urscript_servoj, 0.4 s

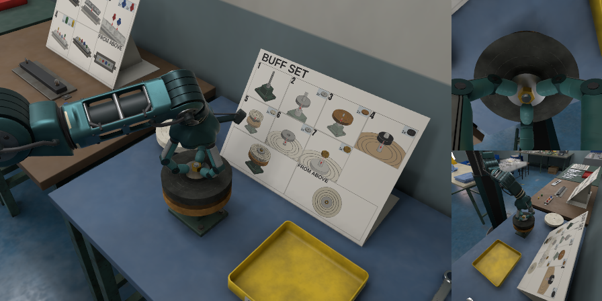R joints -2 22 75 34 -75 121, 540 77 139, 0 0 -100, -53 -85 -1, 29, tips 0 -23 136, 20 11 136, -20 11 136. Torso joints 843. Base. Camera 384 -525 726, 26 71 -65, 94 -33 2
servoj([-0.0370, 0.3766, 1.3151, 0.5909, -1.3014, 2.1145])
rq_move(205)
set_thumb([0.000, -0.023, 0.136])
set_index([0.020, 0.011, 0.136])
set_middle([-0.020, 0.011, 0.136])
set_torso([0.843])
set_base([0.000, 0.000, 0.0000])

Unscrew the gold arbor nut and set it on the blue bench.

servoj([-0.0342, 0.3885, 1.2976, 0.6068, -1.3339, 2.0579])
rq_move(227)
set_thumb([0.000, -0.015, 0.136])
set_index([0.014, 0.008, 0.136])
set_middle([-0.014, 0.008, 0.136])
set_base([0.000, 0.000, 0.0001])
